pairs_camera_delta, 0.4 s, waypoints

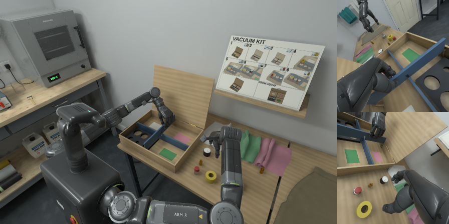R 233 186 936, 5 79 61, -7 -60 79, 75, tips 15 1 125, 23 92 126, 6 92 126, -10 40 66, -22 39 59. L -25 89 1211, 1 85 52, -70 -36 61, 3, tips 15 -36 125, 22 -54 126, 3 -53 125, -13 -50 121, -27 -48 108. Base. Camera 903, -6 -80 -60

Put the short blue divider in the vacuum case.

R: position x=+0 y=+0 z=+0 grip=-1 thumb thumb_x=+0 thumb_y=+0 thumb_z=+0 index index_x=+1 index_y=-1 index_z=+0 middle middle_x=+0 middle_y=+1 middle_z=+0 ring ring_x=+0 ring_y=+0 ring_z=+0 little little_x=+0 little_y=+0 little_z=+0 | L: position x=+0 y=+5 z=+4 rotation rx=+0.0 ry=-0.1 rz=+0.1 grip=-3 thumb thumb_x=+5 thumb_y=-39 thumb_z=-21 index index_x=-4 index_y=+31 index_z=-17 middle middle_x=+1 middle_y=+4 middle_z=-1 ring ring_x=+0 ring_y=+2 ring_z=-1 little little_x=+0 little_y=+1 little_z=+0
